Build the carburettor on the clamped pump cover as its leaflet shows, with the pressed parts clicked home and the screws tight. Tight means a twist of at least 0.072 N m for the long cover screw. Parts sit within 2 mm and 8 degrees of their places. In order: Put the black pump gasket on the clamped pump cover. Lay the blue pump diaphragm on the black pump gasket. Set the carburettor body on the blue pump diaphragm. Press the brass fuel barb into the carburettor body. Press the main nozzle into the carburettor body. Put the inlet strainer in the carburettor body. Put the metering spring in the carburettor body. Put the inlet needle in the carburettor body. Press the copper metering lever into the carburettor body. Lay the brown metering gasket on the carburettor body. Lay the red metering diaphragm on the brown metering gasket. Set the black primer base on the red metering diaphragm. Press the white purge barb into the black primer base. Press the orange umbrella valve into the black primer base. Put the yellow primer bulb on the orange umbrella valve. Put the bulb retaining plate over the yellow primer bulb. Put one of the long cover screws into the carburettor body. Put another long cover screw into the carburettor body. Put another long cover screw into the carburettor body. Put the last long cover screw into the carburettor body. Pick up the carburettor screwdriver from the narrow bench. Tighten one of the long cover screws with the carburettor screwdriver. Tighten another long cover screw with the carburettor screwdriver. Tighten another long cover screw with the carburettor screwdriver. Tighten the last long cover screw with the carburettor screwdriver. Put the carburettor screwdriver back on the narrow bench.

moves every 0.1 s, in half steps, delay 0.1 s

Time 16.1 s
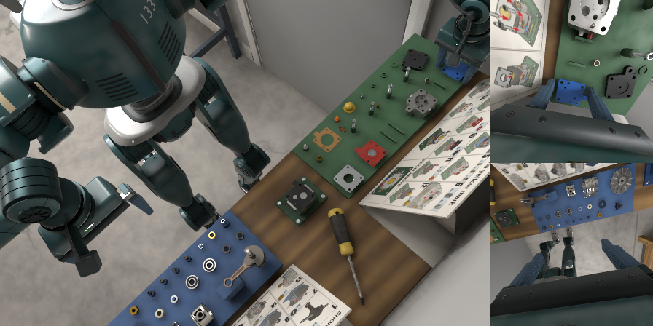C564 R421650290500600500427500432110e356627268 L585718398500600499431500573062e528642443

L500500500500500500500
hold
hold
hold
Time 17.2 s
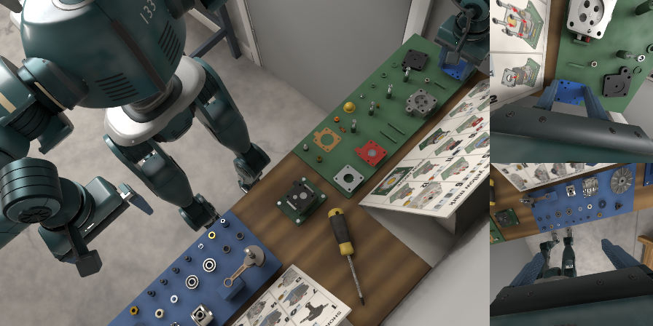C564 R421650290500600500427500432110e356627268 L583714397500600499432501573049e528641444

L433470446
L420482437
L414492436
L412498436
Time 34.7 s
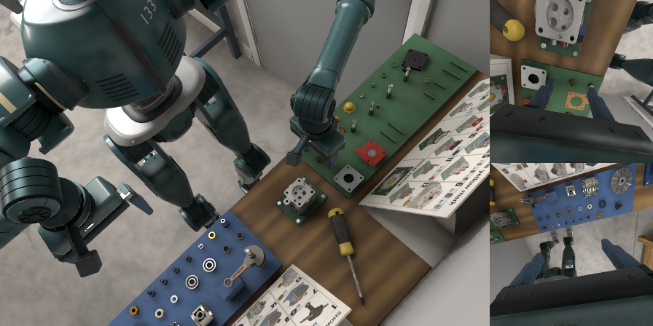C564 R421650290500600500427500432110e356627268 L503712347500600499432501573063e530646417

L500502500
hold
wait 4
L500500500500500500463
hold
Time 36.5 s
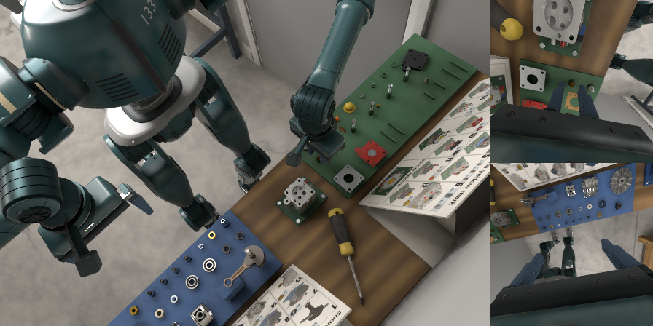C564 R421650290500600500427500432110e356627268 L503713348500600499431500573026e530646417

L500516500500498500500
L500512500
L500506500
hold
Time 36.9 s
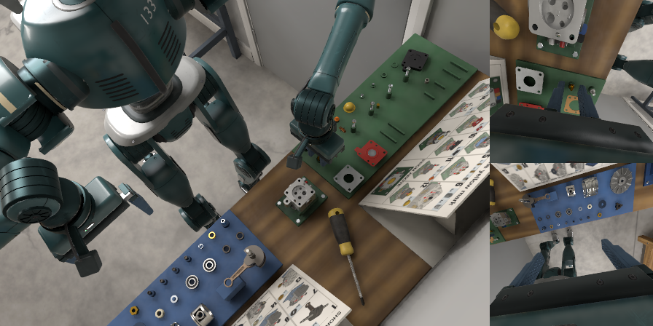C564 R421650290500600500427500432110e356627268 L503715348500600500431500572026e530648417

hold
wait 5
L500500500500500500474
hold
hold
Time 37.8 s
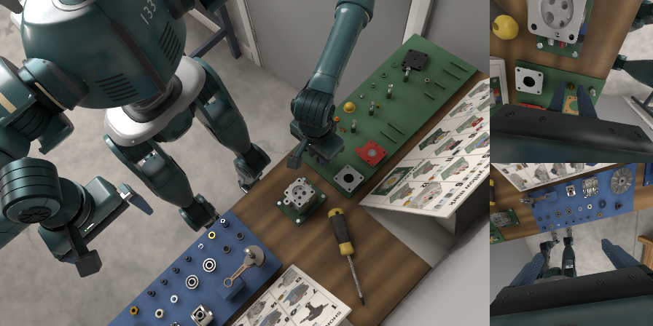C564 R421650290500600500427500432110e356627268 L503715348500600500431500572014e530648417

hold
hold
hold
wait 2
L500496500
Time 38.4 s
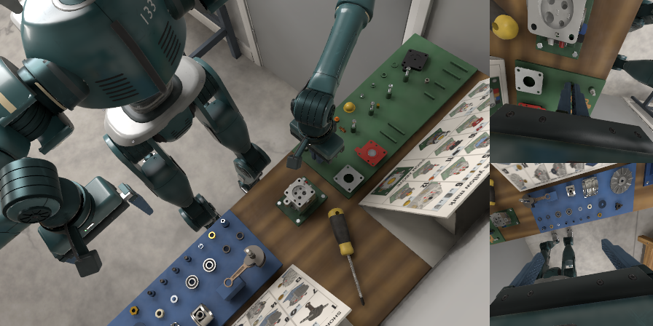C564 R421650290500600500427500432110e356627268 L503715348500600500431500572004e530648417

L498490500
L498474498
L497458492
L489442477
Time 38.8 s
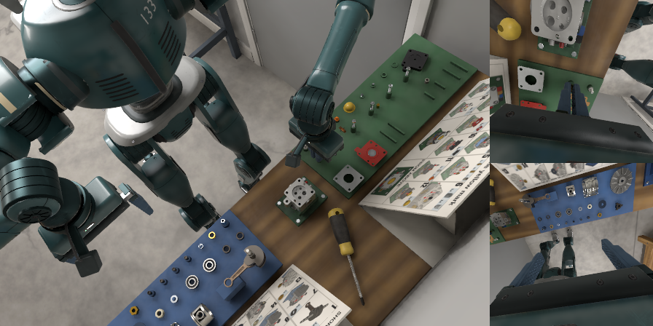C564 R421650290500600500427500432110e356627268 L502710347500600499431501572004e530646416

L475434463
L463440444
L451452429
L446460420
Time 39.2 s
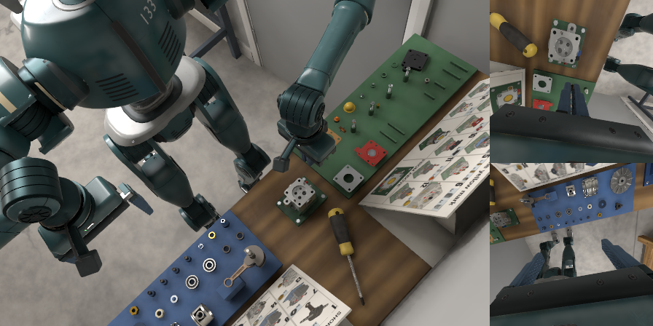C564 R421650290500600500427500432110e356627268 L495698336500600500431500572004e529642403

L446466418
L453488427
L460512440
L477534462
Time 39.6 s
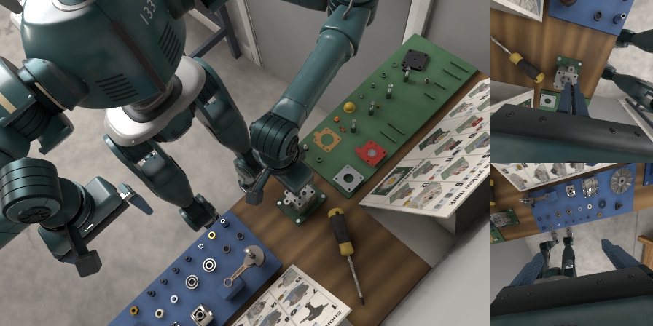C564 R421650290500600500427500432110e356627268 L486695322500600500431500572004e524640389

L490542483
L498534496
L498518502500502500500
hold
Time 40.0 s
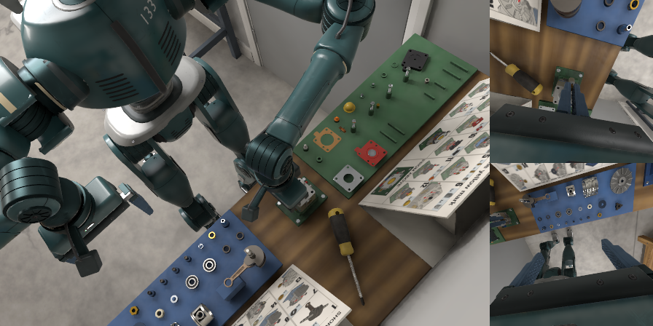C564 R421650290500600500427500432110e356627268 L484702319500600500431500572004e520644384

hold
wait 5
L502502500
L502502502
L502506504
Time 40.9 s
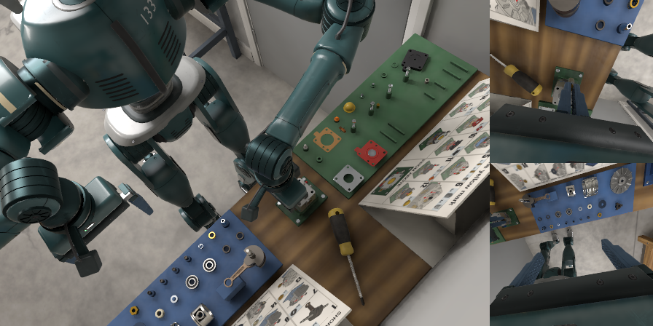C564 R421650290500600500427500432110e356627268 L484702319500600500431500573004e520644384

L502510504
L502512502
L500508500
L500506500
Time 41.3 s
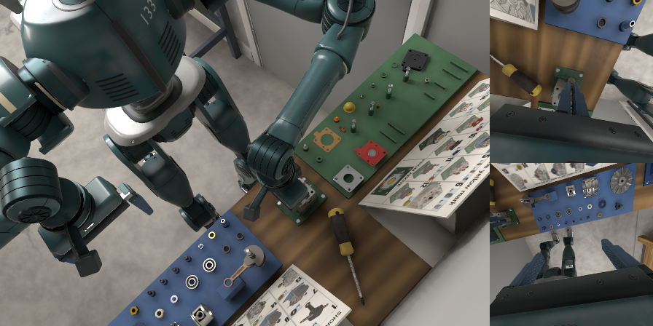C564 R421650290500600500427500432110e356627268 L484704319500600500431500573004e521645385

hold
hold
hold
hold
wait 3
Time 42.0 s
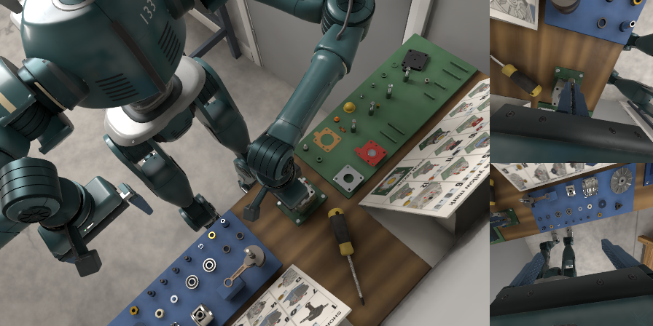C564 R421650290500600500427500432110e356627268 L484704319500600500431500573004e521645385

hold
L502504500
L502502502
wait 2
L500504502
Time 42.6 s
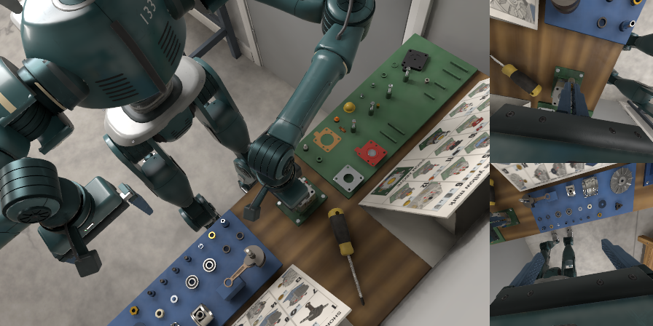C564 R421650290500600500427500432110e356627268 L484704319500600500431500573004e521645385

L498504502
hold
L498502500
L498502498
hold
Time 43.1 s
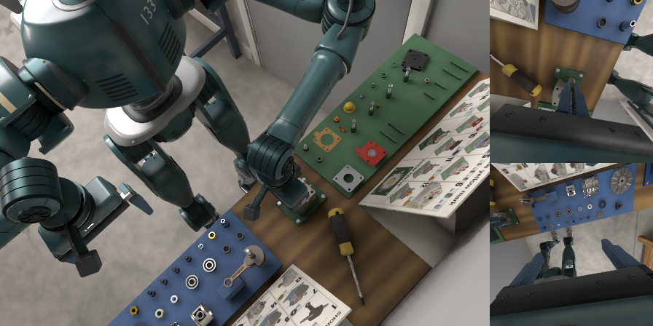C564 R421650290500600500427500432110e356627268 L484704319500600500431500573004e521645385

L500502498
L502502500
L504502500
L504502501
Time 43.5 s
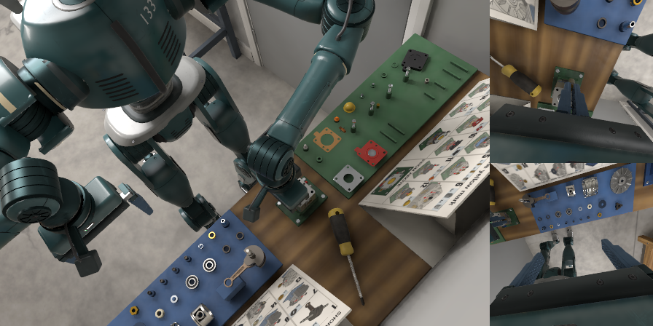C564 R421650290500600500427500432110e356627268 L484704319500600500432500573004e520645385

L502502502
hold
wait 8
L502502500
L502504500
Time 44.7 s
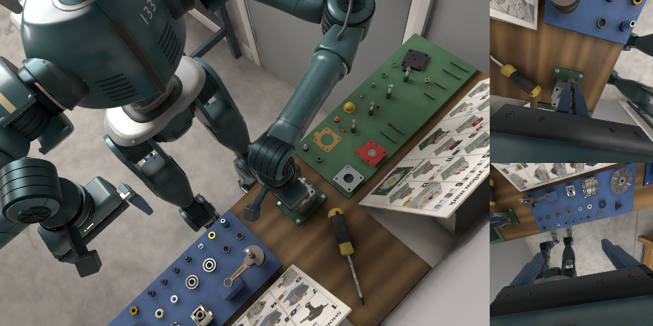C564 R421650290500600500427500432110e356627268 L484704319500600500431500573004e521645385

L502508500
L502510500
L502508500
L502506500
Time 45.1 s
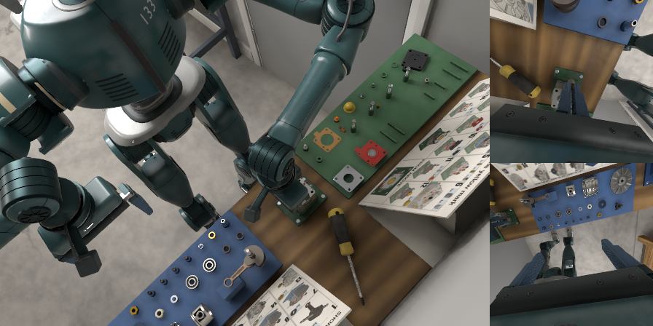C564 R421650290500600500427500432110e356627268 L484705319500600500431500573004e521646385

hold
L502504500
L502502500
L502500500
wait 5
L502500500500500500522
hold
hold
